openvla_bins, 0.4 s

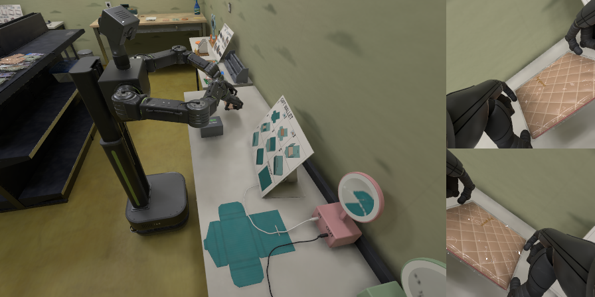R 62 -228 1223, 1 64 77, 99 -12 9, 32, tips 10 9 91, 12 71 92, 5 37 63, -8 34 56, -18 33 50. L 36 -326 1332, 5 82 56, -98 14 -11, 34, tips 9 -8 91, 12 -73 91, 5 -36 63, -8 -34 55, -18 -33 50. Base. Camera 759, 0 -74 -67

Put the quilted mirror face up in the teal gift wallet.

103 153 98 129 126 127 96 129 128 127 128 126 128 128 128 128 128 128 128 128 128 128 101 151 98 127 124 127 97 130 127 128 129 130 128 128 128 128 128 128 128 128 128 128 128 128 128
